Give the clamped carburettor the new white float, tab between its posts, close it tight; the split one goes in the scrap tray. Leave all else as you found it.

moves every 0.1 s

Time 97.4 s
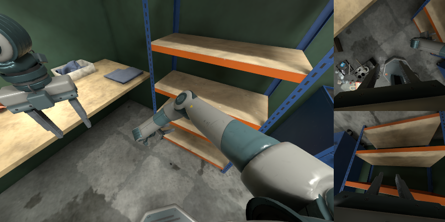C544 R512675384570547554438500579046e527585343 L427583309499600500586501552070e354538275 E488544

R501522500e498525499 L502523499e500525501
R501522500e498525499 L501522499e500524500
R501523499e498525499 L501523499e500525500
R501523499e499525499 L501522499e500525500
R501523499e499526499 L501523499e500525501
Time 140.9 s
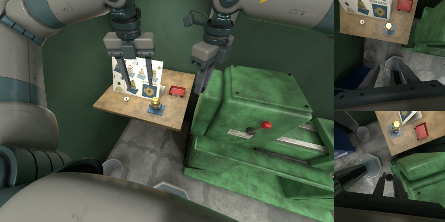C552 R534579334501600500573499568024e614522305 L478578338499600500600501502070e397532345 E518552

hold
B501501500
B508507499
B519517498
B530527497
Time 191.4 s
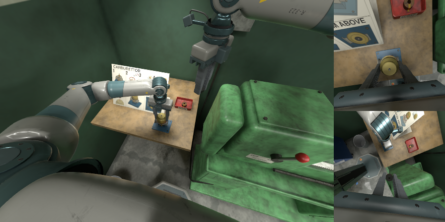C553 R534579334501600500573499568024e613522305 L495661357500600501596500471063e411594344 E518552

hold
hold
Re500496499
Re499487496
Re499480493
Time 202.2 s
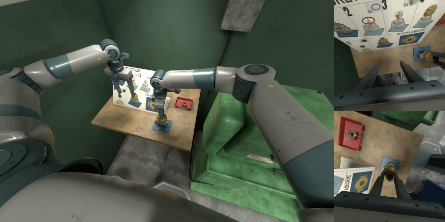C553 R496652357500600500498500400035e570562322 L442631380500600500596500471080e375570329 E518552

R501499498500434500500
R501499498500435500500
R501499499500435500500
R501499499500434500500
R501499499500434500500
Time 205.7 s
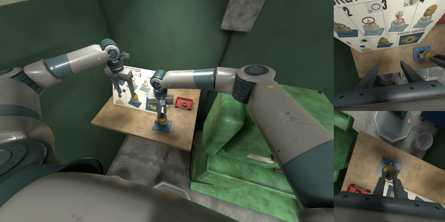C553 R496652357500600500400500509024e571563322 L442631380500600500596500471080e375570329 E518552

R501498498500567500500
R501498498501567500500
R501498499501567500500
R501498499500567500500e497500500
R501498498500564500500
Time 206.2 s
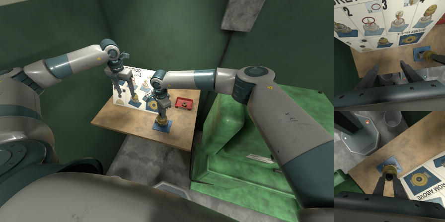C553 R496652357500600500455500589024e571564322 L442631380500600500596500471080e375570329 E518552

R501498499501545500500
hold
hold
R501498499500502500500
hold
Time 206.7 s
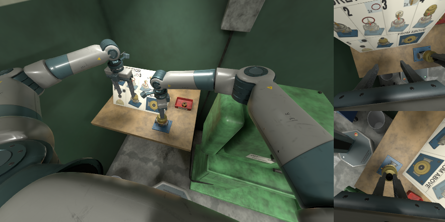C553 R496653357500600500484500599024e571564322 L442631380500600500596500471080e375570329 E518552

hold
R501498499501497500514
R501498499501491500511
R501499499500473500500
R500500498500454500500
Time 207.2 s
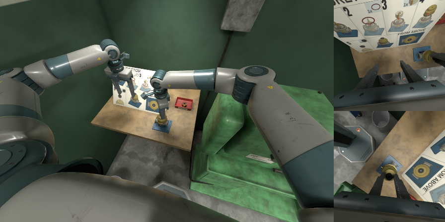C553 R496652357500600501465500594035e571563322 L442631380500600500596500471080e375570329 E518552

R500499498500441500500
R500499498500436500500
R501499498500434500500
R501499498500434500500
R501499498500434500500
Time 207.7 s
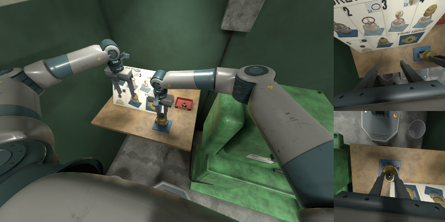C553 R496653357500600500403500524035e571563322 L442631380500600500596500471080e375570329 E518552

R501499499500434500500
R501499499500434500500
R501499499500434500500
R501499498500434500500
R500498498500434500500
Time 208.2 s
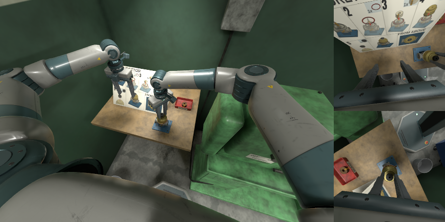C553 R496653357500600500427500432035e571563322 L442631380500600500596500471080e375570329 E518552

R500498498500434500500
R500499499500434500500
R501499499500434500500
R501499499500435500500
R501499499500435500500
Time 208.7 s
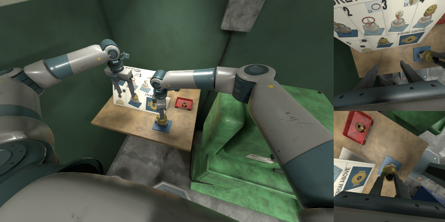C553 R496652357500600500518500402035e570562322 L442631380500600500596500471080e375570329 E518552

R501499498500434500500
R501499498500434500500
R500499498500434500500
R500499499500434500500
R500499499500434500500
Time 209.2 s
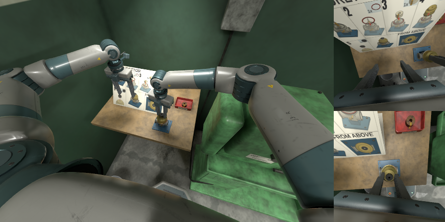C553 R496653357500600500588500453035e570562322 L442631380500600500596500471080e375570329 E518552

R501498499500434500500
R501498498500434500500
R501499498500434499500
R501499498500437499500
R500499499500453500500
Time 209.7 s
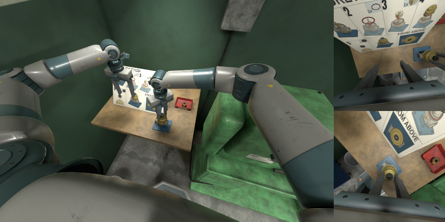C553 R496652357501600500584499555035e570562322 L442631380500600500596500471080e375570329 E518552

R501499499500471500482
R501499499501488500500
R501499498501502500500
R501499498500525500500
R501499498500546500500e498499500
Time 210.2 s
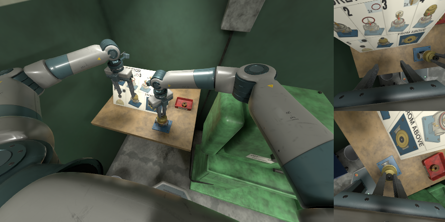C553 R496652357501600500584500555024e570562322 L442631380500600500596500471080e375570329 E518552

R501499498500560500492
R501499498501565500500
R501499498501566500500
R501499498501567500500
R501499498500567501500
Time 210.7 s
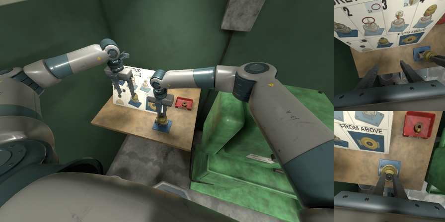C553 R496652357501600500592499461024e570561322 L442631380500600500596500471080e375570328 E518552

R501499498500567501500
R501499498500567501500
R501499498500567501500
R501499498501567500500
R501499499501567500500
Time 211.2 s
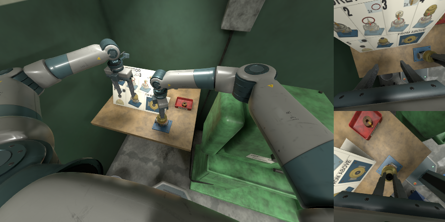C553 R496652357500600500516500401024e570562322 L442631380500600500596500471080e375570328 E518552

R501499499501567500500
R501499499501567500500e497500500
R501499499501567500500
R501499498501567500500
R501499498501567500500
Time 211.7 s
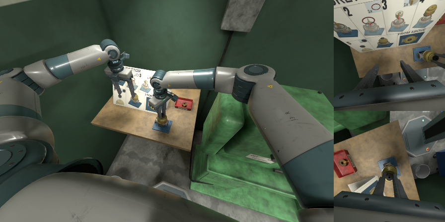C553 R496653357500600500432500427024e570562322 L442631380500600500596500471080e375570329 E518552

R501499498501567500500
R501499498501567500500
R501498498501567500500
R501498498500567500500
R501498498500567500500
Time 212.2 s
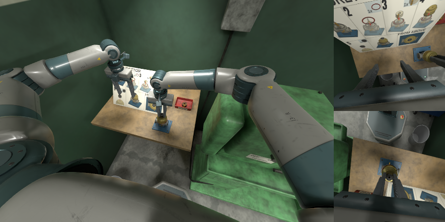C553 R496653357500600501404500529024e571563322 L442631380500600500596500471080e375570328 E518552

R501498498500567500500
R501498498500567500500e498499500
R501498498500567500500
R501498498500564500500
R501498498501545500500
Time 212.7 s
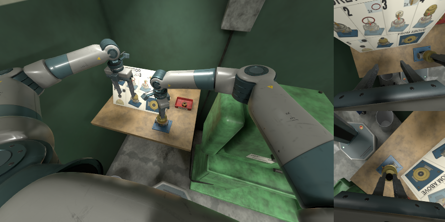C553 R496652357500600500471500596024e571563322 L442631380500600500596500471080e375570328 E518552

hold
hold
R501498498500502500500
hold
hold
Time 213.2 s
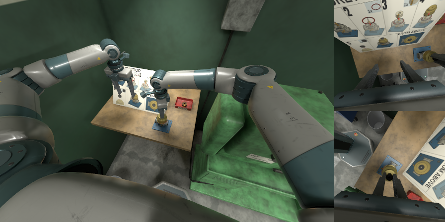C553 R496652357501600500484500599024e571563322 L442631380500600500596500471080e375570328 E518552

R501498498500497500515
R501499498500490500511
R501499499500472500500
R501500499500453500500
R500499499500441500500
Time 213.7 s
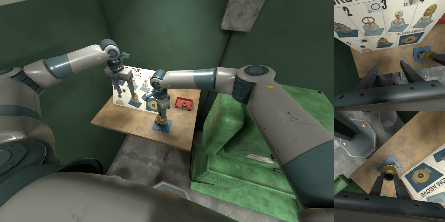C553 R496652357501600500457500590035e570563322 L442631380500600500596500471080e375570329 E518552

R500499499500436500500
R500499499500435500500
R501499498500434500500
R501499498500434500500
R501499498500434500500
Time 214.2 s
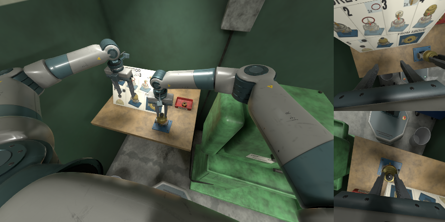C553 R496652357500600500401500514035e570563322 L442631380500600500596500471080e375570329 E518552

R501499499500434500500
R501498499500434500500
R501498499500434500500
R501499499500434500500
R501499499500434500500
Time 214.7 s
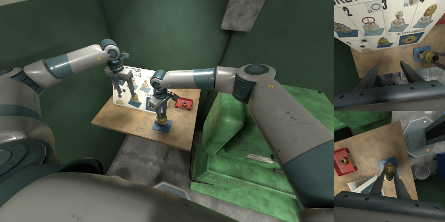C553 R496652357500600500442500418035e570562322 L442631380500600500596500471080e375570329 E518552

R500499499500434500500
R500499498500434500500
R500499498500434500500
R501499498500434500500
R501499499500434500500
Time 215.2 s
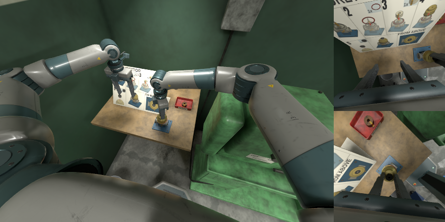C553 R496652357500600500528500404035e571562322 L442631380500600500596500471080e375570329 E518552

R501499499500434500500
R500499499500434499500
R500499499500434499500
R500499498500434499500
R501499498500435500500
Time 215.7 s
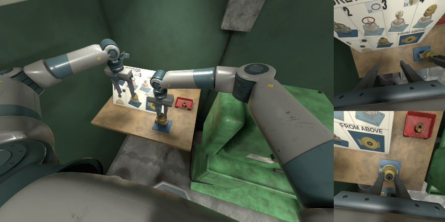C553 R496652357501600500598499482035e570562322 L442631380500600500596500471080e375570329 E518552

R501499498500434500500
R501499499500434500500
R501499499500437499500
R501499499500453499500
R500498499500471500482
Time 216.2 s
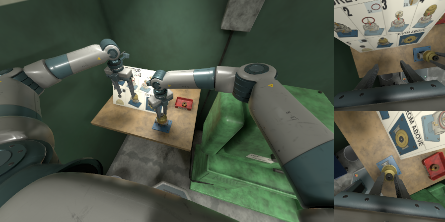C553 R496652357501600500577499564034e570562322 L442631380500600500596500471080e375570329 E518552

R500498499500488500500
R501499499500502500500
R501499499500524500500
R501499499500546500492e497499500
R501499499500560500500
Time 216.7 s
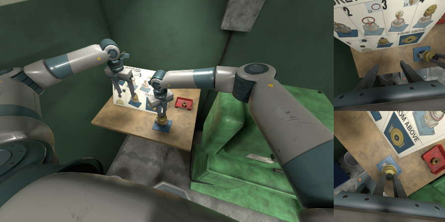C553 R496653357501600500592499540024e570562322 L442631380500600500596500471080e375570329 E518552

R501498499500565500500
R501498499500566500500
R501498499501567500500
R501498499501567500500
R501498499501567500500
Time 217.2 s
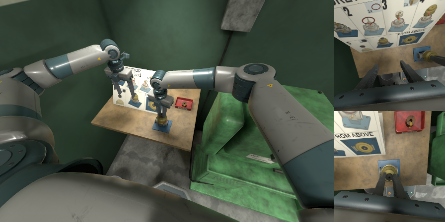C553 R496653357501600500583499444024e570562322 L442631380500600500596500471080e375570329 E518552

R501498499501567500500
R501498499501567500500
R501498499501567500500
R501498499501567500500
R501498499501567500500
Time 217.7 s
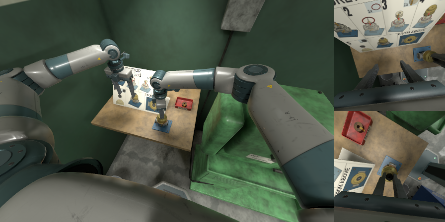C553 R496653357500600499497499400024e570562322 L442631380500600500596500471080e375570328 E518552

R501498499501567500500
R501498499501567500500e499499500
R501498499501567500500
R501498499501567500500
R501498499501567500500
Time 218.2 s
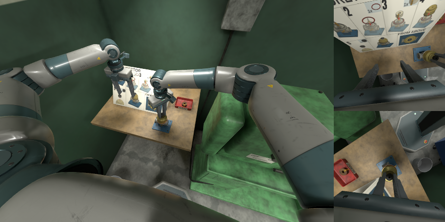C553 R496652357500600500413500450024e570562322 L442630380500600500596500471080e375569329 E518552

R501498499501567500500
R501498498501567500500
R501498498501567500500
R501498498501567500500
R501498498500567500500
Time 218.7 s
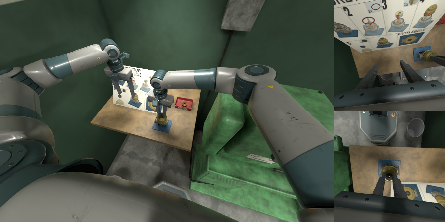C553 R496652357500600501412500547024e571563322 L442630380500600500596500471080e375569328 E518552

R501498498500567500500
R501498498500567500500
R501498498500564500500
R501498498500545500500
R501498498500523500500
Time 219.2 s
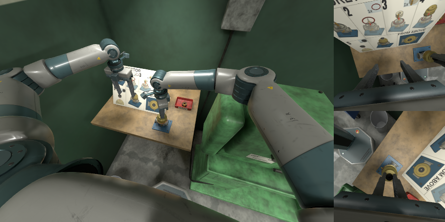C553 R496652357500600501479500598024e571564322 L442630380500600500596500471080e375569328 E518552

hold
hold
hold
R501498498500497500515
R501499498500491500511
R501499499500473500500
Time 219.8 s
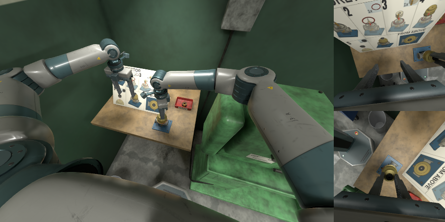C553 R496652357500600500480500598037e571564322 L442630380500600500596500471080e375569328 E518552

R501499499500454500500
R500499499500441500500
R500499499500436500500
R500499499500435500500e497496500
R501499498500434500500
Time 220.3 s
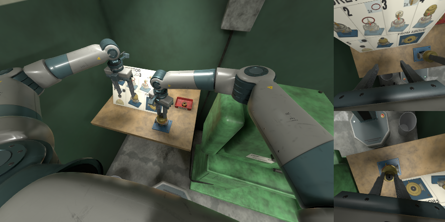C553 R496653357500600500414500551035e571563322 L442631380500600500596500471080e375570329 E518552

R501499498500434500500
R501499498500434500500
R500499499500435500500
R501498499500435500500
R501498499500434500500
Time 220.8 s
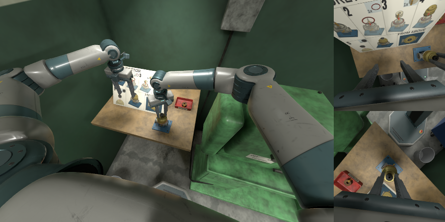C553 R496653357500600500406500465035e570563322 L442631380500600500596500471080e375570329 E518552

R501498499500434500500
R501499498500434500500
R500499498500434500500
R500499499500434500500
R501499499500434500500
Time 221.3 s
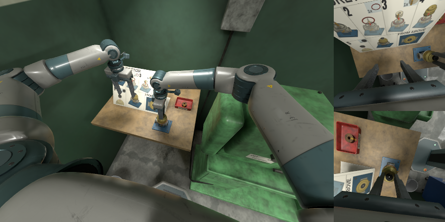C553 R496653357500600500489500401035e570562322 L442631380500600500596500471080e375570329 E518552

R501499499500435500500
R501499498500435500500
R500499498500434500500
R500498498500434500500
R501498499500434500500
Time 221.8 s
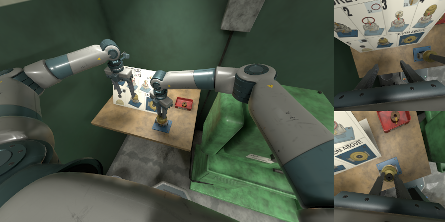C553 R496653357500600500577500437035e570562322 L442631380500600500596500471080e375570329 E518552

R501499499500434500500
R501499499500434499500
R500499498500435499500
R500499498500435499500
R501499498500437500500
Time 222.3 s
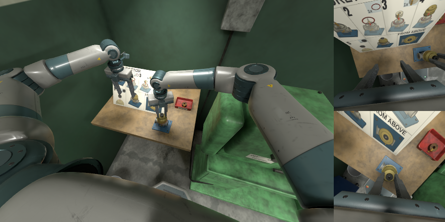C553 R495653357501600500595499530035e570562322 L442631380500600500596500471080e375570329 E518552

R501499499500452500500
R501499499500471500478
hold
R501499498500502500500
R501499499500525500500
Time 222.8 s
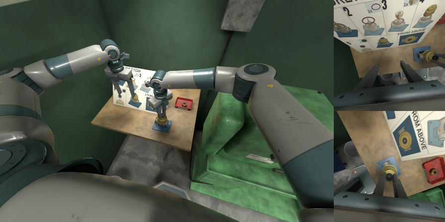C553 R495653357500600500573500568024e570562322 L442631380500600500596500471080e375570329 E518552

R501499499500546500500
R501499499500561500500
R501499499500566500500e497499500
R501499499500567500500
R501499498501567500500
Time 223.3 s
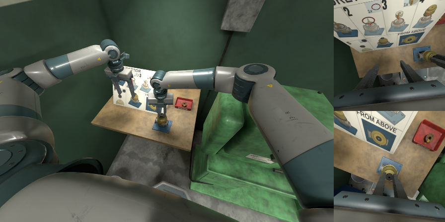C553 R496653357501600500600499490024e570562322 L442631380500600500596500471080e375570329 E518552

R501499498501568500500
R501499499501568500500
R501499499500568500500
R501499499501568500500
R501499499501568500500
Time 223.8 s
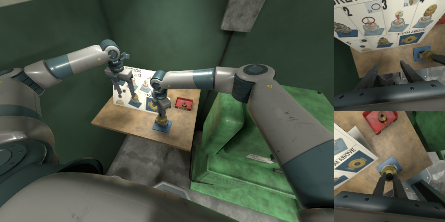C553 R496653357500600500543500410024e570562322 L442631380500600500596500471080e375570329 E518552

R501499499501567500500
R501499498501567501500
R501499498501568500500
R501499499501568500500
R501499499501568500500e498500500
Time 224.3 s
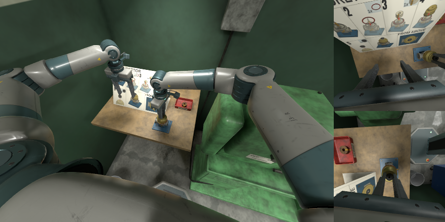C553 R496653357500600500445500416024e570563322 L442631380500600500596500471080e375570328 E518552

R501499499501567500500
R501499499501567500500
R501499499501568500500
R501499499501568500500
R501499498501568500500
